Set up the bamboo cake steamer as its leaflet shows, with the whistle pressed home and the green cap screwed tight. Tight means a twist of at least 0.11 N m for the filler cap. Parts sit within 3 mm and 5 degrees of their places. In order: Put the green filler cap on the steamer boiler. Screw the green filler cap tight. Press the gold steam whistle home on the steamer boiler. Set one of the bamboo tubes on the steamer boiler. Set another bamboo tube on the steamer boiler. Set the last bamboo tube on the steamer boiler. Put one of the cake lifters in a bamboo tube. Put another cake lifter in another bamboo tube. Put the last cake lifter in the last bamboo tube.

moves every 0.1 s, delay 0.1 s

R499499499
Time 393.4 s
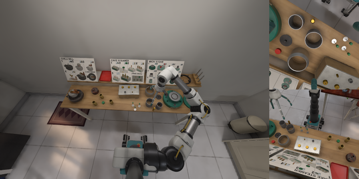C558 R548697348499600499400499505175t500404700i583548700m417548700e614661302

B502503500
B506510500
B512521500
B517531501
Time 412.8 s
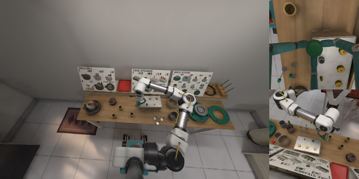C558 R510724342502600503549496587029t500480697i518511699m481511699e593657318

R523499506501477499500
R523500505500477499500e522499486
R524501504500476500500
R523502503500476500500
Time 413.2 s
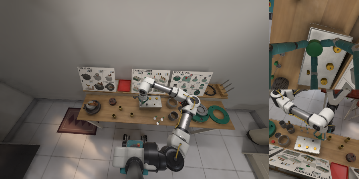C558 R518725345501600505523495597029t500480697i518511699m481511699e599658315

R523504504500476500500
R522505505501477499500
R521507506501477499500
R520509505501477499500
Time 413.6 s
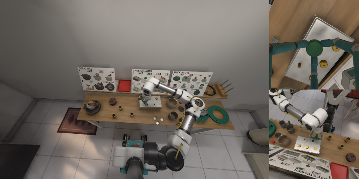C558 R526727347500600505496495600029t500480697i518511699m481511699e606659310

R517512504500478499500
R513513504500480500500
R508512503500483500500
R504510501501487500500
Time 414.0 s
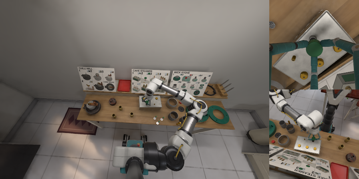C558 R532731349499600505472495596029t500480697i518511699m481511699e610661307

hold
Rt499523493i464482484m537478482
R499500499
hold
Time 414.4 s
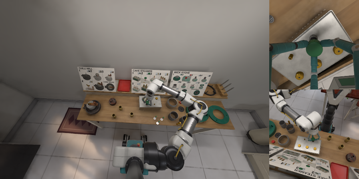C558 R532733350498600506463494593029t500480698i518511699m481511699e611662306

hold
R499500499
R499503499499500500500
R499505499
R499507499
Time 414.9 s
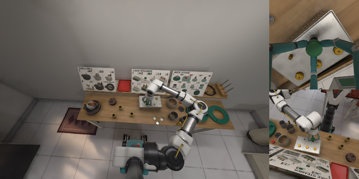C558 R532734350498600506463494593029t500480698i517511699m481510699e611662306

R499507499
R499506499t499524492i466482484m538480481
R499506499
R498507499
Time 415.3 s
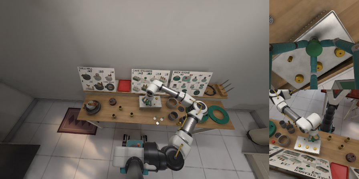C558 R532736350498600505463495593029t500480698i517511699m481510699e611664306

R498507499
R498507498
R498506498
R499506498
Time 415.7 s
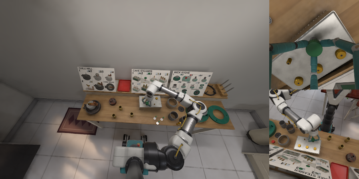C558 R532739350498600505463495593029t500480698i518510699m481511699e611665306

R499505499
R500504499
R500504499
R500503499
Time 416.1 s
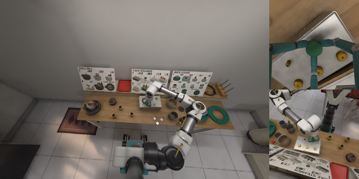C558 R532741349498600505463495593029t500480698i518510699m481511699e611666306

R499503499
R499503499
R499503499
R499503499
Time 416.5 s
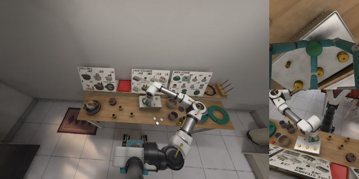C558 R532743349498600505463495593029t500480698i518510699m481511699e611667306

R499503499
R499503499
R500503498t499523493i465483484
R500503498
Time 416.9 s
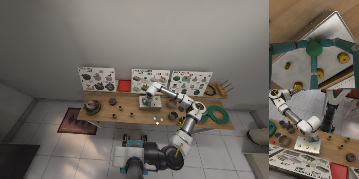C558 R532744349498600505463495593029t500480698i518510699m481511699e611667306

R500503498
R499499499
R500498499
hold
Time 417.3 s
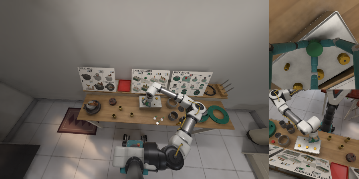C558 R532745349498600505463495593029t500480698i518511699m481511699e611668305

hold
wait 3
R500499498500502500500
R499500498500505499500
R499501499500509499500
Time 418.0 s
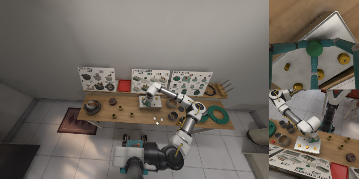C558 R533745349498600505464495593029t500481698i518511699m482512699e612668305

R499502499500513500500t499522493i464483484m536477481
R499502499500518500500
R499501499500522500500
R499501499500524500500
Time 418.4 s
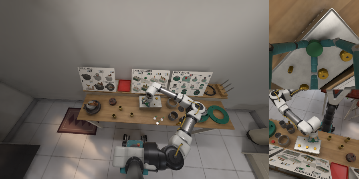C558 R532745350499600505479495598029t500480698i518511699m481511699e611668306

R499500499500525500500
R499500499500526499500
R499501499500526499500
R499500499500526499500
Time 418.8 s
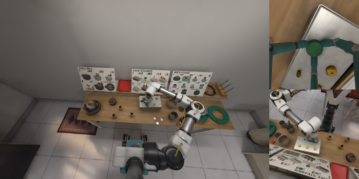C558 R532745349501600505507495600029t500480698i518511699m481511699e610668307

R499500499500526500500
R500500499500526500500
R500500499500526500500
R500501499501525500500
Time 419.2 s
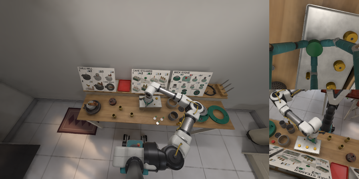C558 R532745349502600504535496593029t500480698i518511699m481511699e609669307

R499501499501525499500
R499500498500526499500
R500500499500526499500
R500501499500526500500
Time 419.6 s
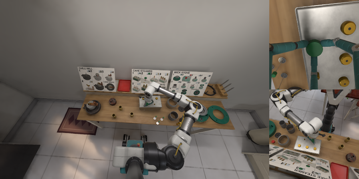C558 R532745350503600504561495579029t500480698i518511699m481511699e609670308

R500501498500526500500
R500500498500526499500
R500500499500526499500
R500501499500525499500
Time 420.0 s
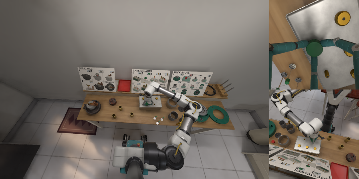C558 R532745349504600502581495559029t500480698i518510699m482511698e608670308

R500501498500525500500
R500500498500526500500
R500500498500526499500
R500500498500526499500
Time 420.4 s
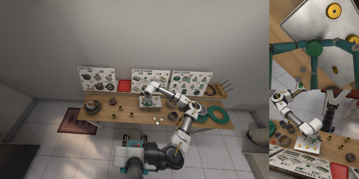C558 R532745350504600501594496533029t500480698i518510699m482511698e608671308

R500501498500526499500
R500501498500526499500
R500501498500526499500
R500500498500525499500t499522493i464485484m537478480
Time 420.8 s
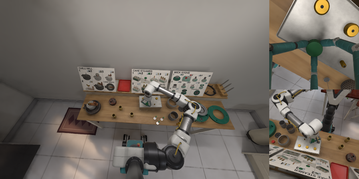C558 R532745350505600500600495505029t500480698i518510699m482511698e607672309

R500500498500525500500
R500501498500526500500
R500501498500526500500
R500500498500526499500
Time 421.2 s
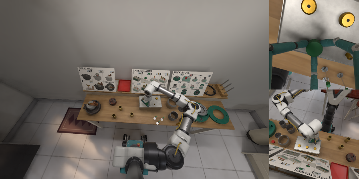C558 R532745350505600499597495476029t500480698i518510699m482511698e607673308

R500500498499526499500
R500501498499526499500
R500501498499526499500
R500500498500525499500
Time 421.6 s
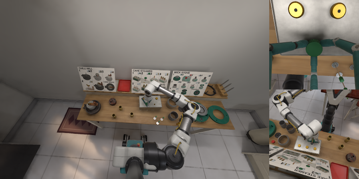C558 R532745350504600497586495449029t500479698i518510699m482510698e607674308

R500500498500525500500
R500501498500526500500
R500501498500526500500
R500500498499526499500
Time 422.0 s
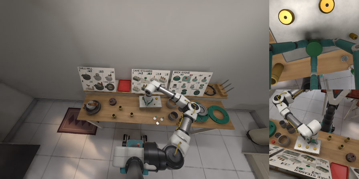C558 R532745350503600497568495427029t500479698i518510699m481510698e607675308

R500500498499526499500
R500501498499526499500
R500500498500525500500
R500500498500525500500
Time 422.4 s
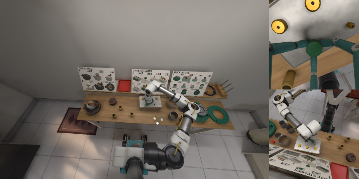C558 R532745350502600495544495410029t500479698i518510699m481510698e607676308

R500501498500526500500
R500501498499526500500
R500500497499526499500
R499500498499520499500
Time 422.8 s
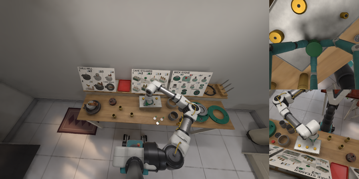C558 R532745350501600495517495402029t500479698i517510698m481510698e608677307

R499500498
R499500498500505500500
hold
Rt499523493i466485485m538479481
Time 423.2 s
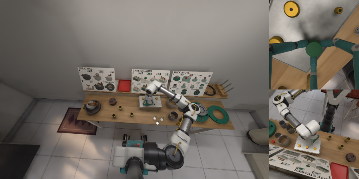C558 R532745350500600495503495400029t500479698i517510698m481510698e608677307

hold
R499500498499501500500
R499500498499504500500
R499500498499507500500
R499501498500510500500
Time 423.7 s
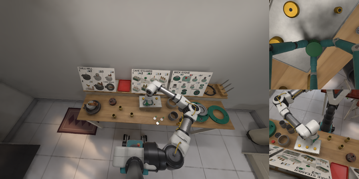C558 R532745350500600495502495400029t500479698i517510698m481510698e608677307

R499500499500512500500
R499500499500513499500
R499500499499514499500
R499501499499514500500
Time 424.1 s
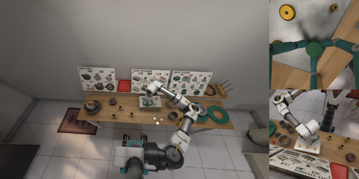C558 R532745351500600495490495401029t500480698i517510698m481510698e608677307

R499501498500514500500
R499500498500514500500
R499500498500514500500
R499501499499515500500
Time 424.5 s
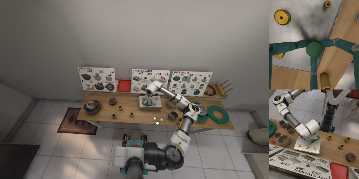C558 R532745351499600495474495404029t500479698i517510698m481510698e608678306

R499501499499515500500
R499500498500514500500
R499500498500514500500
R499500498500514500500t499522493i467484485m538480481
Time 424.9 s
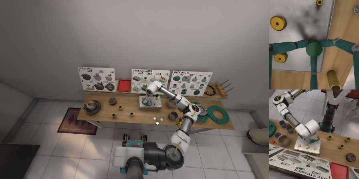C558 R532745351498600495457495410029t500479698i517510698m481510698e609678306

R499500499499514500500t499523493
R499501499499514500500t499523493
R499500498500514500500t499522493
R499500498500515499500t499522493
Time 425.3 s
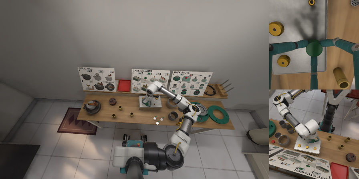C558 R532745351497600495445495417029t500480698i518510698m482511698e609679306

R499500498500515499500
R499500498500514500500
R499501498500514500500
R499501498500514500500
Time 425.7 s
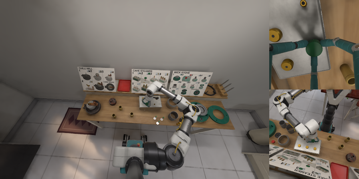C558 R532745350497600496432496427029t500479698i518510698m482511698e609679305

R499500499499514500500
R499500499499514500500
R499500499499515500500
R499501498500515500500
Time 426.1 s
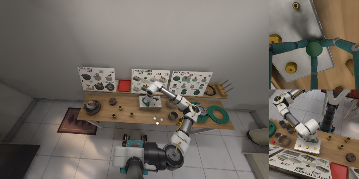C558 R532745351497600497422495438029t500480698i518510698m482511698e609680305

R499500498500514500500
R499500498500514500500t499522493i466486486m537478481
R499500498500514500500
R499501499500514500500
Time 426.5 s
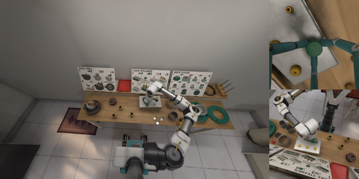C558 R532745350496600497413496452029t500479698i518510698m481511698e610680305

R499500499500515500500t499523493
R499500499500515500500t499522493
R499500499500514500500t499522493
R499501499500514500500t499522493
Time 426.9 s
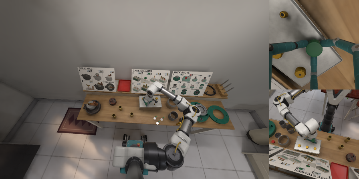C558 R532745350496600498406496467029t500480698i518510698m481510698e610681305

R499500499500514500500t499522493
R499500499500514500500t499522493i467485486
R499500499500514500500t499522493
R499500499500515500500t499522493
